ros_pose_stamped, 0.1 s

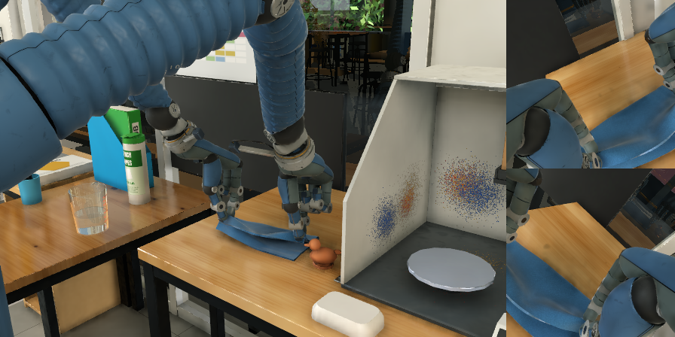R 836 -135 60, -5 -6 -100, 97 25 -6, 0, tips 27 62 197, 30 88 199, 11 72 101, -18 69 90. L 801 87 60, -6 -17 -98, -100 -1 7, 0, tips 27 -61 197, 30 -87 199, 11 -72 101, -19 -69 90. Camera -74 -804 585, 71 64 -31, 66 -75 -3
right_pose: {position: {x: 0.8356, y: -0.1347, z: 0.0597}, orientation: {x: 0.611, y: 0.790, z: -0.040, w: 0.000}}
right_gripper: {position: 0.0000}
right_thumb: {thumb_x: 0.0273, thumb_y: 0.0621, thumb_z: 0.1969}
right_index: {index_x: 0.0302, index_y: 0.0880, index_z: 0.1986}
right_middle: {middle_x: 0.0114, middle_y: 0.0725, middle_z: 0.1014}
right_ring: {ring_x: -0.0183, ring_y: 0.0688, ring_z: 0.0904}
left_pose: {position: {x: 0.8014, y: 0.0869, z: 0.0596}, orientation: {x: 0.710, y: -0.698, z: 0.038, w: 0.085}}
left_gripper: {position: 0.0000}
left_thumb: {thumb_x: 0.0271, thumb_y: -0.0612, thumb_z: 0.1969}
left_index: {index_x: 0.0303, index_y: -0.0871, index_z: 0.1987}
left_middle: {middle_x: 0.0113, middle_y: -0.0717, middle_z: 0.1014}
left_ring: {ring_x: -0.0186, ring_y: -0.0687, ring_z: 0.0904}

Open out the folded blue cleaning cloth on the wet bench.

right_pose: {position: {x: 0.8357, y: -0.1346, z: 0.0597}, orientation: {x: 0.611, y: 0.791, z: -0.040, w: 0.001}}
right_thumb: {thumb_x: 0.0293, thumb_y: 0.0869, thumb_z: 0.1878}
right_index: {index_x: 0.0343, index_y: 0.0651, index_z: 0.1894}
right_middle: {middle_x: 0.0113, middle_y: 0.0724, middle_z: 0.1012}
right_ring: {ring_x: -0.0183, ring_y: 0.0688, ring_z: 0.0903}
left_pose: {position: {x: 0.7884, y: 0.0849, z: 0.0510}, orientation: {x: 0.710, y: -0.698, z: 0.038, w: 0.085}}
left_thumb: {thumb_x: 0.0281, thumb_y: -0.0752, thumb_z: 0.1909}
left_index: {index_x: 0.0323, index_y: -0.0741, index_z: 0.1927}
left_middle: {middle_x: 0.0113, middle_y: -0.0717, middle_z: 0.1044}
left_ring: {ring_x: -0.0186, ring_y: -0.0677, ring_z: 0.0934}
